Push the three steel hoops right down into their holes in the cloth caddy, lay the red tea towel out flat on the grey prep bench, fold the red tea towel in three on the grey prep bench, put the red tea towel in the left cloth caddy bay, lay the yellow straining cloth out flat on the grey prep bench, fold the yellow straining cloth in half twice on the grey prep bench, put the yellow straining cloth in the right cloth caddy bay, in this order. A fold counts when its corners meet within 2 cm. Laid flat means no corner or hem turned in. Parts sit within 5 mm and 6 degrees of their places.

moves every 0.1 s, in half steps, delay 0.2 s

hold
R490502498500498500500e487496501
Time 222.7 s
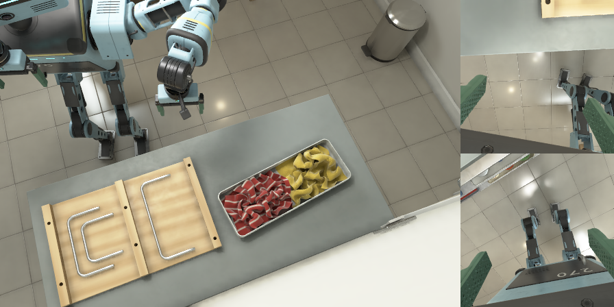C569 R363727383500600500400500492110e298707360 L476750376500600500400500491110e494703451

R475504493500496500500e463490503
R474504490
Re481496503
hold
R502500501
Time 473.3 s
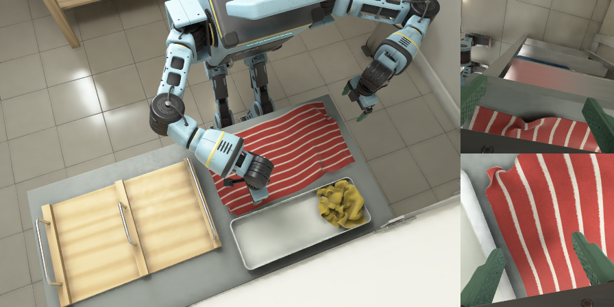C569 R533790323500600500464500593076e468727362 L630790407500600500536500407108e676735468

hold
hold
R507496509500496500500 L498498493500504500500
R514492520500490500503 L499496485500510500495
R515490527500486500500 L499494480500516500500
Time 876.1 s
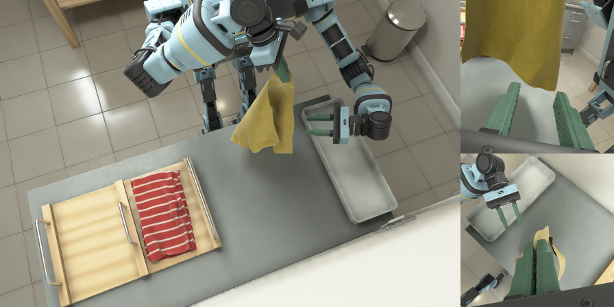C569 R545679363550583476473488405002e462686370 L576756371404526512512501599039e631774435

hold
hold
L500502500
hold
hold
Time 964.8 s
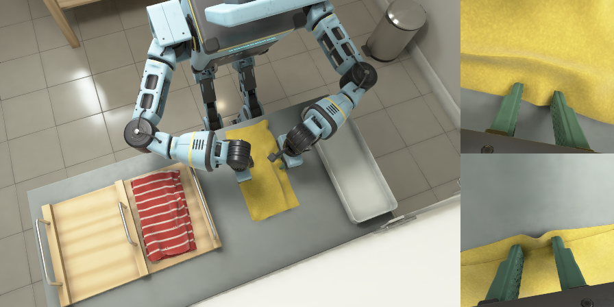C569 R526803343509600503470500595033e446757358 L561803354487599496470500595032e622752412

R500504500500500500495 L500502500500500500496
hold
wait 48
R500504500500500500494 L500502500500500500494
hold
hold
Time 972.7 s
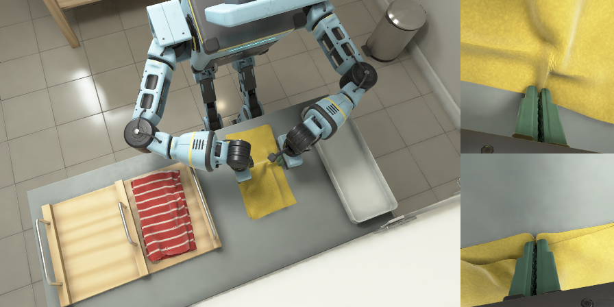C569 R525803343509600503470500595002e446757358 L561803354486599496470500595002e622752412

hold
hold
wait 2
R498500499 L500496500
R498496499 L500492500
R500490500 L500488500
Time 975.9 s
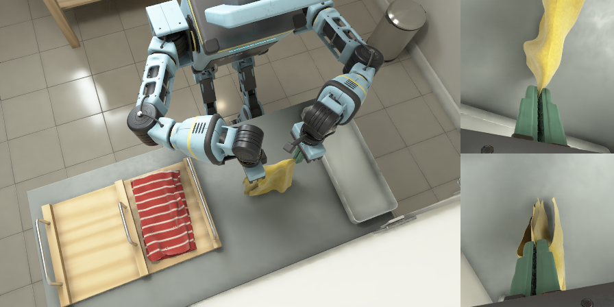C569 R531757327514599490466514593002e455730355 L567757340492598482463513592003e616727409

L500500500
hold
hold
hold
hold
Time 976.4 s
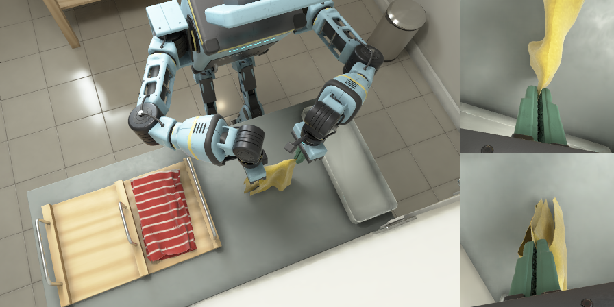C569 R531756326514599490466514593002e456729355 L567756340492598482463514592003e615726409

hold
hold
hold
hold
hold
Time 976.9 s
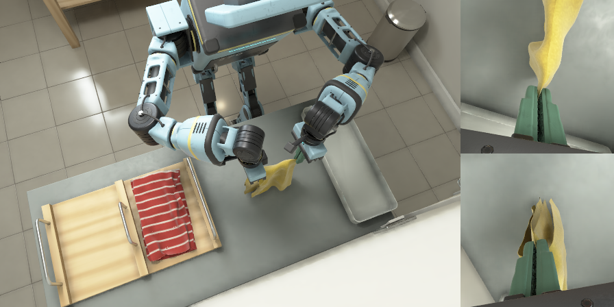C569 R531756326514599490466514593002e456729355 L567756340492598482463514592003e615726409

hold
hold
hold
hold
hold
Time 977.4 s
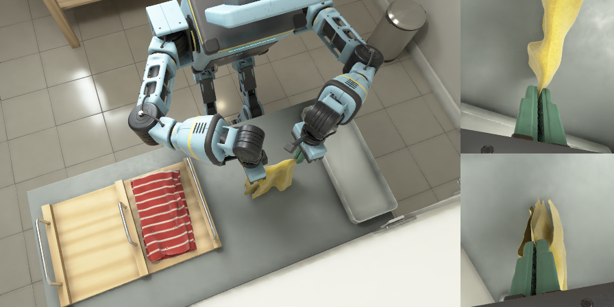C569 R531756326514599490466514593002e456729355 L567756340492598482463514592003e615726409

hold
hold
hold
hold
hold
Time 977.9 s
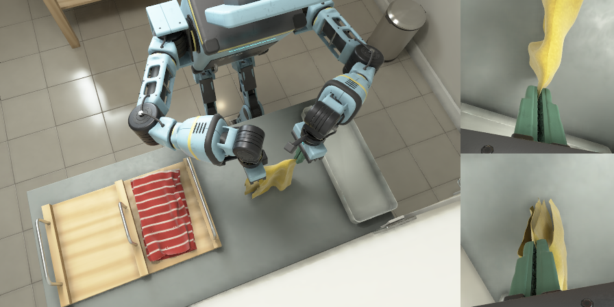C569 R531756326514599490466514593002e456729355 L567756340492598482463514592003e615726409

hold
hold
hold
hold
hold
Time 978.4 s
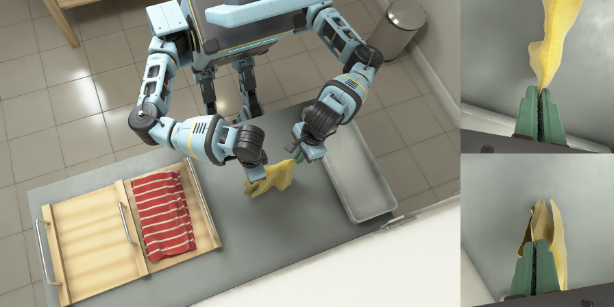C569 R531756326514599490466514593002e456729355 L567756340492598482463514592003e615726409

R502502494498500499500 L502498494498500499500
R502502488496500499500 L504498489496500499500
R505504482494500498500 L505500482494498498500
R506504479493500497500 L506504479493498497500
R509504476491502496500 L510504474491498496500
R512502475489502496500 L512504470489498496500
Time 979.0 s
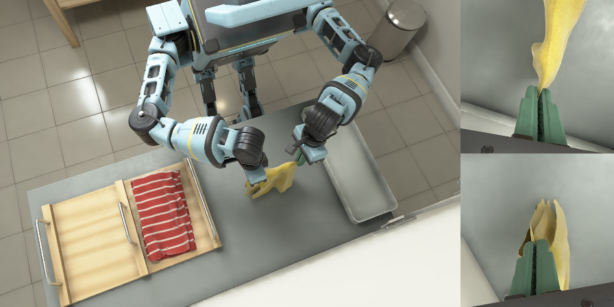C569 R532756324515598488466517593002e456730355 L568756338493598480462516591003e615726409

R512502475489500496500 L513504471489498496500e499494502
R513504473489500496500 L513506471489498496500
R510508474489502496500 L512506475489498496500
R509516478491502496500 L508514479491500496500
R505514482491500496500 L506512485491500496500
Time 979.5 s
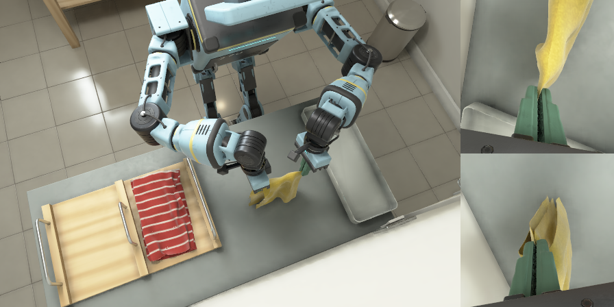C569 R535757316518596478468527591002e457729355 L571757329497595470461527588003e614725408

R501518492491500496500 L502516494491498496500
R497520507491502496500 L496518509491498496500
R492524521491502496500 L494520521493498497500
R489526528493500497500 L488524530493500497500
R488528532493500497500 L485528533493500497500
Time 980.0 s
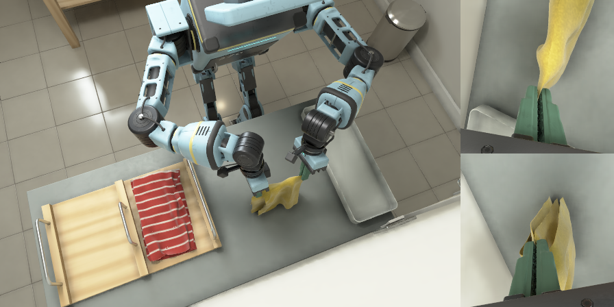C569 R536762314521593469470536588002e455733355 L572762328501592461462536585003e616728409

R487530534493502497500 L486532535493498497500
R486534535494502498500 L487536538494498498500
R486536535494500498500 L486538537494500498500
R484538537494500498500 L486536535496500499500e516512508
R484536535496500499500 L489536534496500499500
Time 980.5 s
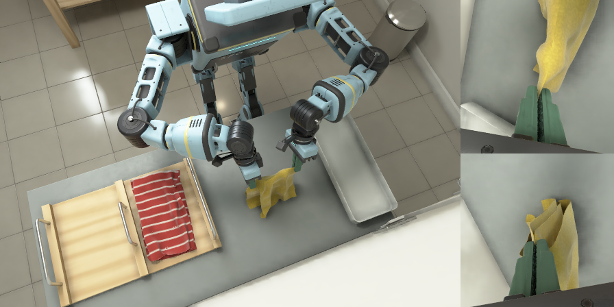C569 R532771323524590463472543586002e446738356 L568770338504589455462543582003e623733412

R486536535496500499500 L491538535494498498500
R489538534494500498500 L489542534494498498500
R488540536494500498500 L488540532495500496500
R489538534494502498500 L486536531495500496500
R488534532494502498500 L485536533496498499500
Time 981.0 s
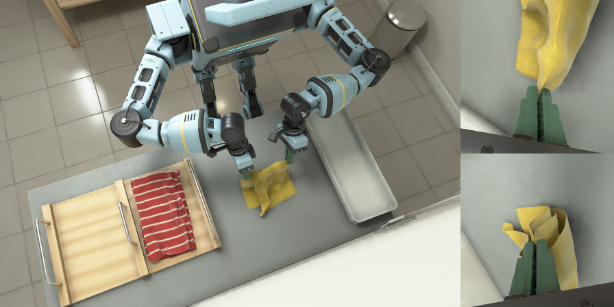C569 R529781333525587458473548583002e439744358 L565781347506587451462548579003e627737414

R488534532494500498500 L488536532496498499500
R490534532494500498500 L488536530494500498500
R488534530494500500500 L487534527494500498500e500514500
R488532525496500500500 L488532525496500499500
R491530524496500499500 L489528524496500499500
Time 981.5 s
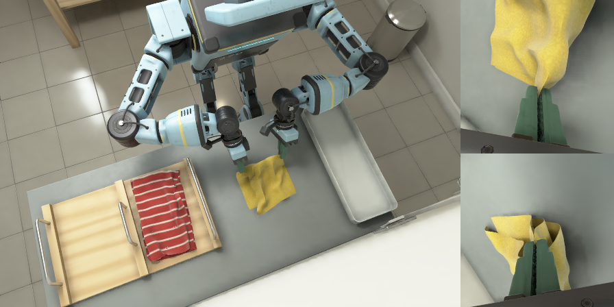C569 R525791342527584453475553581002e434749360 L561791356508584446463552577003e628743415

R491530524496502499500e492512503 L489528524496498499500
R491526522496502499500 L489522522496498499500
R495520519496500499500 L493518519496500499500
R496516516 L494514515
R496512511 L496514511
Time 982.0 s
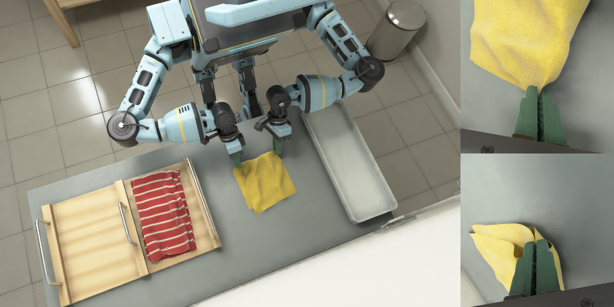C569 R523798349527582450476556579002e432753361 L558798362509582443463556574003e627747414

R498508506
L499502502
R500500500
hold
R500498500500500500514 L500500500498500499515
R500498500500500500509 L500498500498500499508
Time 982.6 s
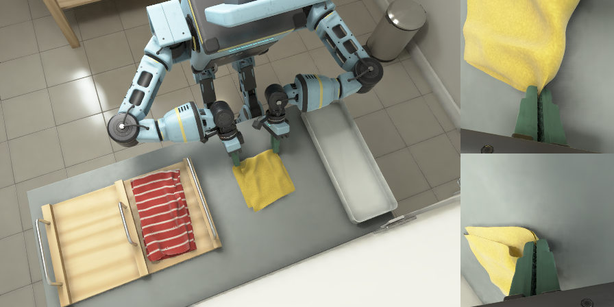C569 R522801351528582449476557579002e432755362 L557800364509582443463556574003e627749414

R499496502500500500510 L499496502500500500504
R499494504 L500494504
R498490506 L500494506500500500507
R494486515502500501500 L494488515504500501500
R491480524507500503504 L491480524507500503500
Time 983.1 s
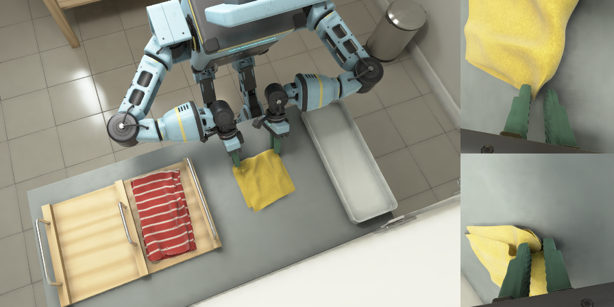C569 R522800351528582449476557579016e432755362 L557799364510581442463557574016e627749414

R489478524512498502500 L492476527510502506500e506482502
R490476520516498502500 L496478522513502510504
R490478515518498503500 L499478519515502512500
R489476513519498501505 L500478517515504512503
R484474509519498501500 L506474513513504511500
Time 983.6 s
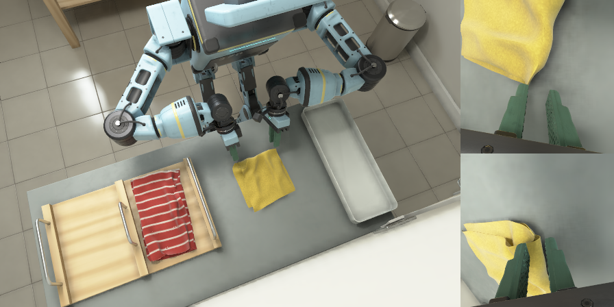C569 R520795356527586457474550583020e430752362 L556794370505586449461549578022e628746415

R481470504517498500505 L513470511512504513505
R480468497516498502500 L520468510514504514500
R478472496516498502500 L522468511512504513500
R484482496511498500500e484482509 L515480506508502507500
hold
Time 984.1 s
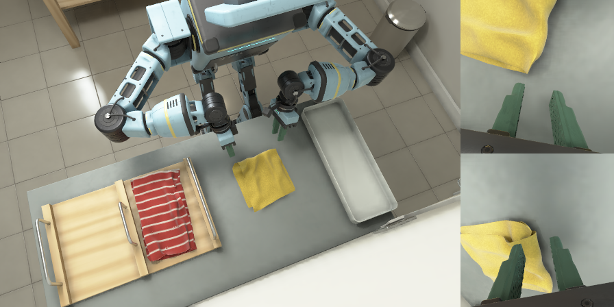C569 R515787358526592472472535589030e425747364 L558787374493591460459534585030e635744420

hold
hold
R510504487503504503503
R517506472507508505509
R521506461510512506500
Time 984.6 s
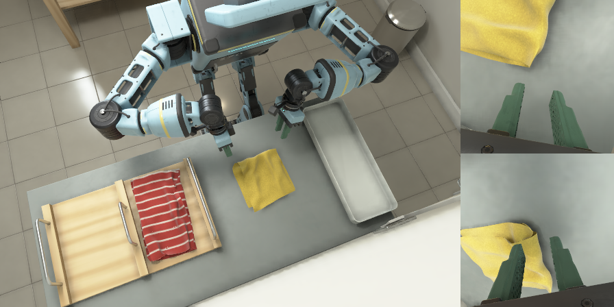C569 R513785357527594477471531591030e422744365 L560784375489592463459530586030e637743422

R524506456512516509505
R527506453513516511500
R528504451513516511506
R528506451512518509500
R530508451512518509504
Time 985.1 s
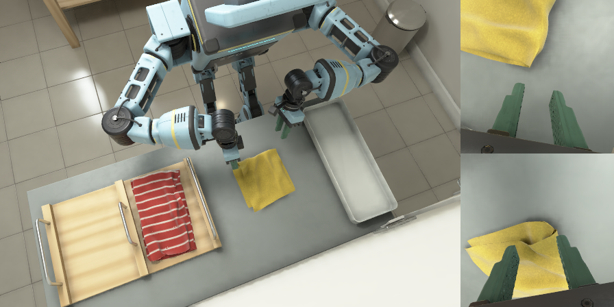C569 R519786347517597484480520596044e434745360 L560784374490592463459530586030e637743422

R531512452513518510500
R531516452513520510504
R528520455513520510500
R525522458512520509500
R519526467510518506500
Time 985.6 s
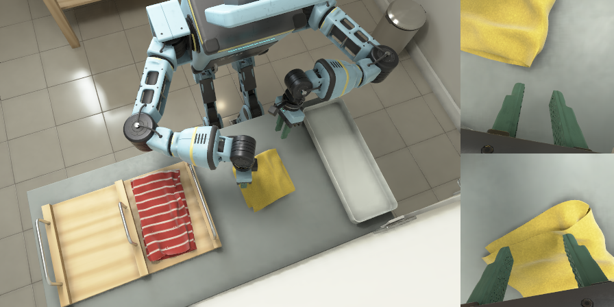C569 R527789334506600495496505600058e450745355 L560784374490592463459530586030e637743422

R515530473507512505500
R509532482503506503500
R505530491500502500505
R501518496
hold
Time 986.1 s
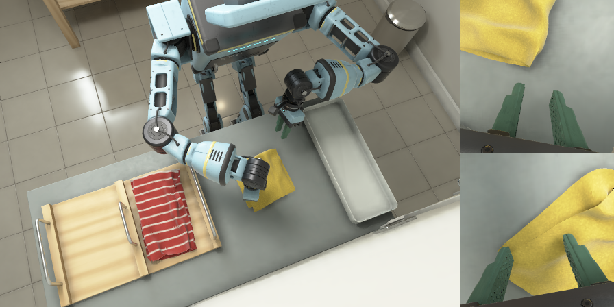C569 R532796325500600503510497599058e462747355 L560784374490592463459530586030e637743422

hold
R500500500500500500505
R500500500500500500496
hold
hold
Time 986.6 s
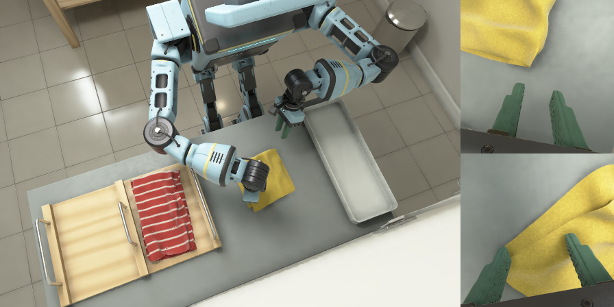C569 R532799325500600503510497599063e462748355 L560784374490592463459530586030e637743422

R499508497502504501500
R497514497502506501500
R499518497
R499516497500502500500
R498512499
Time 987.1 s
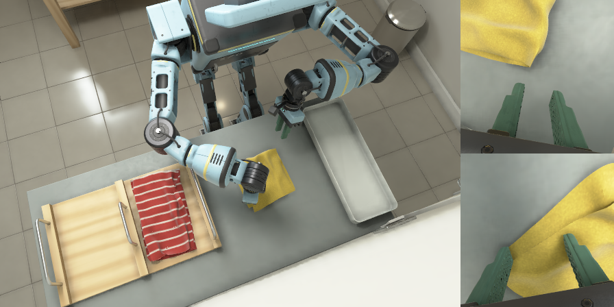C569 R532800325500600504512496599059e462749355 L560784374490592463459530586030e637743422

R497508501
R497506501
R497506501502500501504
R497506501502494501500
R497506503500490500505
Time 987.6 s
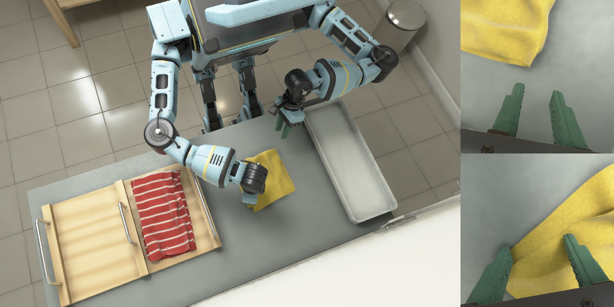C569 R532803324500600503513497599059e462750355 L560784375490592463459530586030e637743422

R496506505500488500500
R494508504502488501504
R494506504502488501500
R496508505502490501500
R497508503502494501500
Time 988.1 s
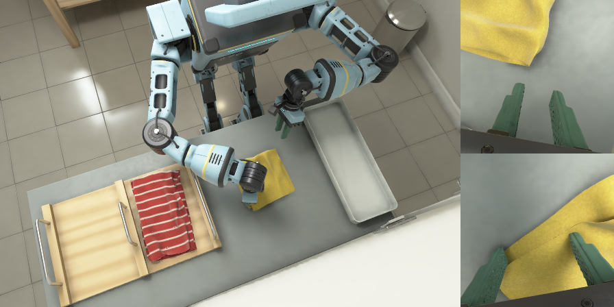C569 R531803325500600503504497600071e461750355 L560784375490592463459530586030e637743422

hold
hold
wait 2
R498508506504498501504
hold
R496508505502498501500
